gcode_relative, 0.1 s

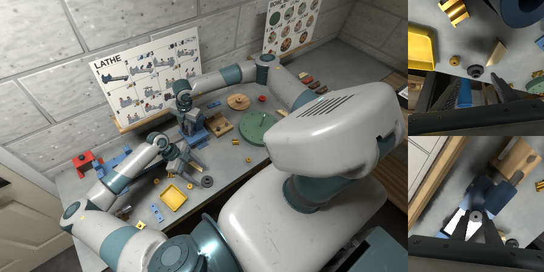R 591 -62 107, 0 0 -100, -86 -50 0, 33. L 383 0 60, -49 -42 -77, 65 -76 0, 80. Base. Camera 48 221 926, 47 -33 -82, -56 -83 1

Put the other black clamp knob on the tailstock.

T1 G91 G1 X0.0 Y0.0 Z-1.3 A0.0 B0.0 C0.0 S0.0
